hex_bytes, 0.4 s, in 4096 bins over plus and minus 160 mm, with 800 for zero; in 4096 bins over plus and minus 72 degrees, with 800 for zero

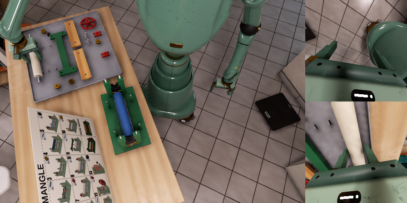R -596 877 638, 0 100 1, -93 1 -37, 50. L 464 1244 649, 0 100 -1, -99 0 17, 110. Base. Camera 1765, 1 91 42, 100 -1 0

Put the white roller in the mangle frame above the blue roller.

806802815800800800E9B800800800800800800000800800800
